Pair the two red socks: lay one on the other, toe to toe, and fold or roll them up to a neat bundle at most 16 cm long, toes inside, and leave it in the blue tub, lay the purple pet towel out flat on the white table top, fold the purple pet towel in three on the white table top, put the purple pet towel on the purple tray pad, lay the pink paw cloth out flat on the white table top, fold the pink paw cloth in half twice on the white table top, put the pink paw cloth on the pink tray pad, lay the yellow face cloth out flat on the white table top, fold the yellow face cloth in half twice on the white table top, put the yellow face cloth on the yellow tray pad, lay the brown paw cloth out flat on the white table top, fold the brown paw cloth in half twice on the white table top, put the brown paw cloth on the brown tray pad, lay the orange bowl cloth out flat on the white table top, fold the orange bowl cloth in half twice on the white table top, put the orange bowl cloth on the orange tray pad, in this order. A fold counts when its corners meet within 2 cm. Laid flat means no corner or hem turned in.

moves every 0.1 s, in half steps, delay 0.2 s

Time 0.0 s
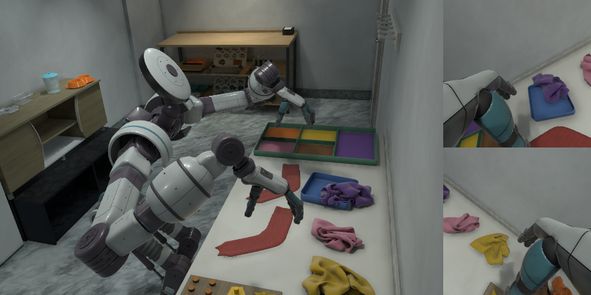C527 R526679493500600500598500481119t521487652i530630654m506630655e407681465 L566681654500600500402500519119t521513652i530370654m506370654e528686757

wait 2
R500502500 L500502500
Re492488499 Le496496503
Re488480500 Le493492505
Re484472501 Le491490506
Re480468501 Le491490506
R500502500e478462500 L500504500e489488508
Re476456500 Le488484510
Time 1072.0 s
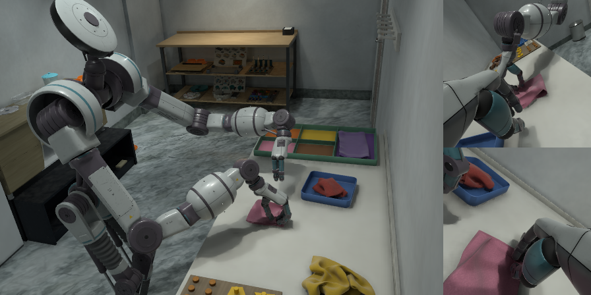C527 R537749580495600502596506473013t522545651i530575653m506580653e419719525 L546730630497598483516518597014t521459653i530425654m506425655e458696712

R502500498t499496501
R504500497m500500501
R502500500500500502500t500496501i500502501
R502500500t500496501i500503501m500501501
R502500500t500496501i500503501
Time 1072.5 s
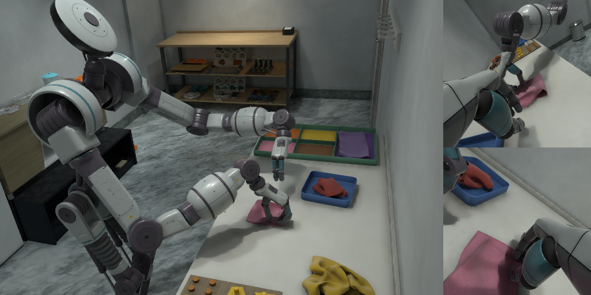C527 R537749579494600502596506473018t521540652i530577654m506580654e419718525 L546730630497598483516518597014t521459653i530425654m506425655e458696712

R504502499t500499501i500501501
Rt501506499i500497499m500498499
R504502499t501513497i500493498m500495499
R502502500500500502500t501515496i500491497m500494498
R502500500t501509498i500495499m500496499
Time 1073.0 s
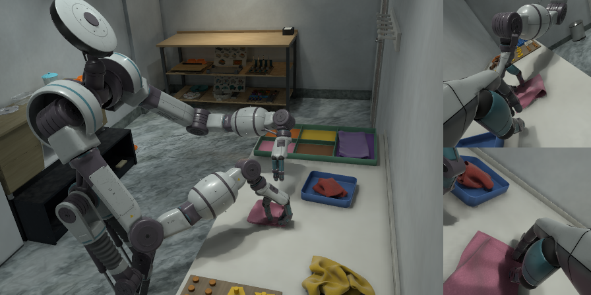C527 R538749579494600502596507473014t522542652i530575653m506578654e420718526 L546730630497598483516518597014t521459653i530425654m506425655e458696712

R502500500t500501500i500499500
R502500500t499487504i500509503m500504502
R502500500t499487503
Rm500503501
R502500500i500504501
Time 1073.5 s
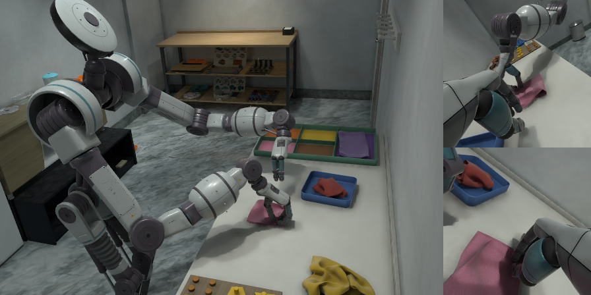C527 R538749579493600502596507473011t522544652i530574654m506576654e420718526 L546730630497598483516518597014t521459653i530425654m506425655e458696712

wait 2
Ri500503500
R500500498500500498500
R498498498499500492500
R498496500496500487500t500498500i500504500m500502500
R498494502495500485500i500502500
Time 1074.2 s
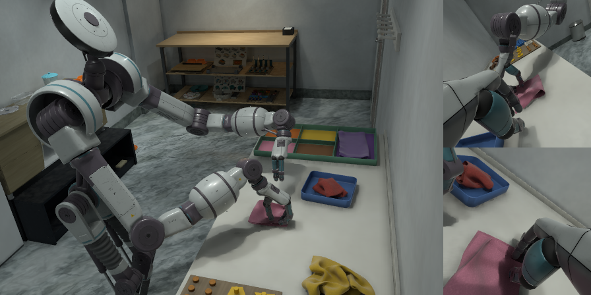C527 R539749579494600502596506473021t522538653i530579654m506578654e419718525 L546730630497598483516518597014t521459653i530425654m506425655e458696712

R498492502495500483500t500496500i500503500m500504500
R498488500495500485500t500495500i500503500m500505500e483504487
R496480499496500487500i500502500
R495470493496500489500t500494500i500505500m500506500
R488466490499500492500t500497500i500502500m500503500
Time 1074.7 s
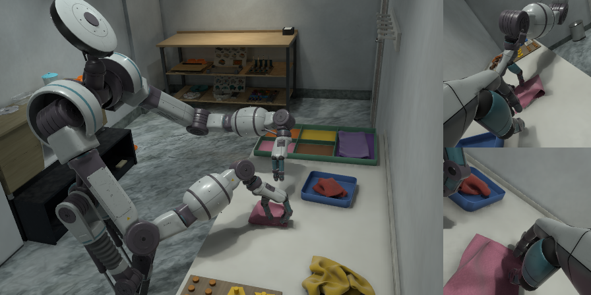C527 R539747579507600498596493473028t521534653i530583654m506582654e416720524 L546730630497598482516518597014t521459653i530425654m506425655e458696712

R485458484t500495500i500505500m500505500
R482458481t500498500i500502500m500502500
R482462479t500495500i500505500m500505500e498492476
R485472482t500497500i500502500m500502500
R490480488t500494500i500505500m500505500
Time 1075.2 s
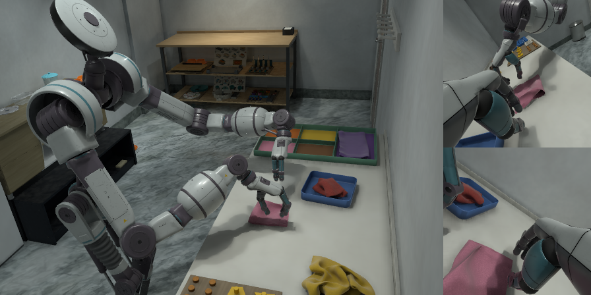C527 R535736575513599497595486473041t521528653i530589654m506589654e413719518 L546730630497598482516518597014t521459653i530425654m506425655e458696712

R495490493t500492500i500507500m500507500
Ri500507500
hold
hold
hold
